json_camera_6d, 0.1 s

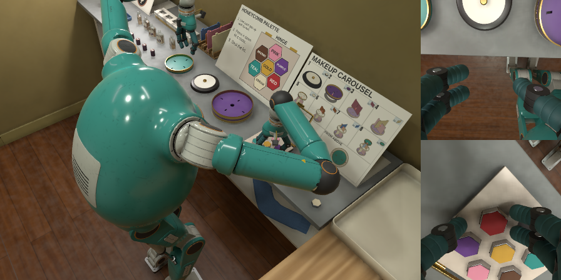R 221 38 1345, -2 68 73, -100 -8 5, 41, tips 0 -32 146, 12 26 147, -12 26 147. L -86 -363 1448, -1 68 73, 58 60 -56, 42, tips 0 30 145, 12 -29 146, -12 -29 146. Base. Camera 1850, -1 -68 -73
{"right": {"position": [0.221, 0.038, 1.345], "rotation": [-0.095, 0.727, -0.680, -0.995, -0.081, 0.052], "gripper": 0.041, "thumb": [0.000, -0.032, 0.146], "index": [0.012, 0.026, 0.147], "middle": [-0.012, 0.026, 0.147]}, "left": {"position": [-0.086, -0.363, 1.448], "rotation": [0.816, -0.419, 0.398, 0.578, 0.598, -0.555], "gripper": 0.042, "thumb": [0.000, 0.030, 0.145], "index": [0.012, -0.029, 0.146], "middle": [-0.012, -0.029, 0.146]}, "base": [0.000, 0.000, 0.000]}

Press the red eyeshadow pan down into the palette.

{"right": {"position": [0.214, 0.030, 1.341], "rotation": [-0.095, 0.728, -0.679, -0.994, -0.101, 0.031], "gripper": 0.038, "thumb": [0.000, -0.029, 0.146], "index": [0.012, 0.025, 0.146], "middle": [-0.012, 0.026, 0.147]}, "left": {"position": [-0.086, -0.363, 1.448], "rotation": [0.816, -0.419, 0.398, 0.578, 0.598, -0.555], "gripper": 0.043, "thumb": [0.000, 0.030, 0.145], "index": [0.012, -0.029, 0.146], "middle": [-0.012, -0.029, 0.146]}, "base": [0.000, 0.000, 0.000]}
